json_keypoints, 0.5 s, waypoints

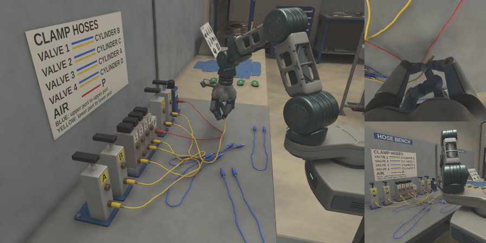R 499 -237 78, 5 -7 -100, -82 -57 0, 3, tips 0 -11 158, 20 0 157, 0 11 158, 23 0 99. Base. Camera 407 831 606, 22 -86 -46, -97 -24 -1
{"arm": {"points": [492.1, -228.8, 197.6, 507.9, -230.4, 78.1, 489.1, -243.6, 78.0], "thumb": [0.0, -11.2, 157.8], "index": [19.8, 0.0, 157.1], "middle": [0.0, 10.8, 158.5], "ring": [23.4, 0.0, 98.7]}, "base": [0.0, 0.0, 0.000]}

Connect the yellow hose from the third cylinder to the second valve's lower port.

{"arm": {"points": [413.6, -86.7, 322.0, 448.8, -86.3, 206.9, 435.9, -101.3, 204.6], "thumb": [0.0, -4.1, 154.5], "index": [17.5, 0.0, 156.2], "middle": [0.0, -1.8, 151.4], "ring": [23.4, 0.0, 99.0]}, "base": [-0.1, 0.0, 0.000]}
